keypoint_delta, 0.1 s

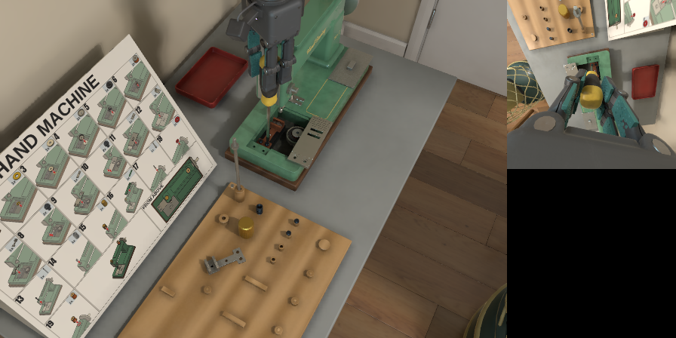R 22 604 615, 0 100 -1, -54 1 84, 28. Base. Camera 840, -1 82 57, 100 1 0

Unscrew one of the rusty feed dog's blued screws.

R500500499477499521523499480 B500500500
